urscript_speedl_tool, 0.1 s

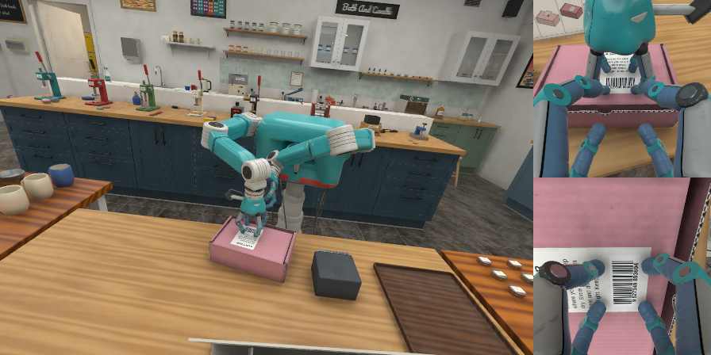R -5 496 670, 0 100 -1, 87 0 49, 50, tips 0 -31 123, 33 0 123, 0 33 123, -33 0 123. L 20 440 766, -26 43 -86, -77 -63 -8, 53, tips 0 33 123, 33 0 123, 0 -33 123, -33 0 123. Base. Camera 1387, 4 41 91, 100 -9 0

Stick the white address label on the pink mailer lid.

speedl(in_tool([-0.008, -0.005, -0.023, 0.03, -0.05, 0.01]), a=5) # right
rq_move(154) # right
set_thumb([0.000, 0.000, 0.000]) # right
set_index([0.000, 0.000, 0.000]) # right
set_middle([0.000, 0.000, 0.000]) # right
set_ring([0.000, 0.000, 0.000]) # right
speedl(in_tool([0.030, -0.015, -0.014, 0.01, -0.06, 0.02]), a=5) # left
rq_move(145) # left
set_thumb([0.000, 0.019, 0.000]) # left
set_index([0.019, 0.000, 0.000]) # left
set_middle([0.000, -0.022, 0.001]) # left
set_ring([-0.019, 0.000, 0.000]) # left
set_base([0.000, 0.000, 0.00])
